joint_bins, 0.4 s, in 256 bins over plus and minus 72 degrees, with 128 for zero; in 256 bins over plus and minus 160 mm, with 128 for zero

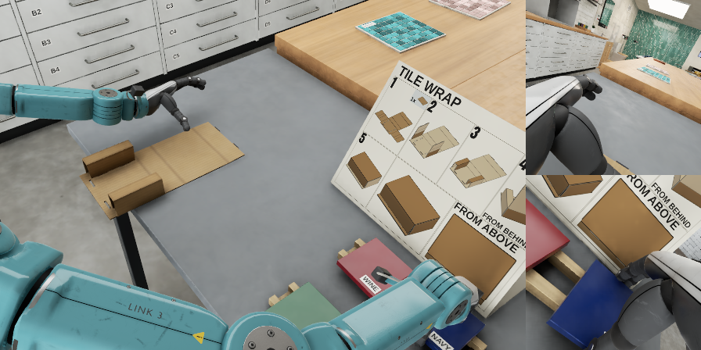R joints 56 56 -56 49 74 -40 -1, 576 -556 28, 0 0 -100, 98 -18 0, 96, tips 15 -7 124, 21 105 124, 4 104 124. L joints 50 31 -65 67 152 17 -22, 684 165 70, 55 -72 -43, -82 -56 -10, 96, tips 15 36 107, 21 -130 107, 4 -130 108. Torso joints 352. Base. Camera 44 -640 775, 54 50 -68, 68 -73 0

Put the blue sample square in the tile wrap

132 134 129 139 124 120 136 216 129 131 129 128 123 128 128 123 128 128 128 128 128 128 128 128 255 128 128 128 128 128 128 128 128 128 128 128 128 128
